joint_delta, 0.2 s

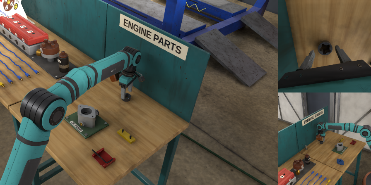R joints -36 27 71 0 82 -95, 758 507 38, 0 -1 -100, -76 -66 0, 68. Camera 267 -564 930, 37 71 -60, 91 -39 11

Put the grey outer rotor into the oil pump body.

R500502508500489500500
